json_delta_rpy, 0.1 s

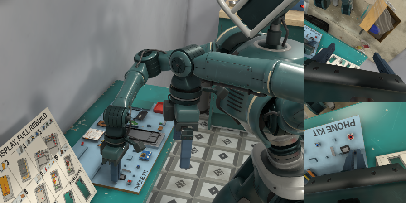R 453 -24 811, 0 0 -100, 35 94 0, 9. L 307 282 1098, 0 0 -100, 0 100 0, 110. Base. Camera 456 1147 1625, -8 -90 -43, -100 7 4

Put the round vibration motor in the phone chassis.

{"right": {"position": {"x": -0.1, "y": -3.6, "z": 9.0}, "grip": 0.07}}
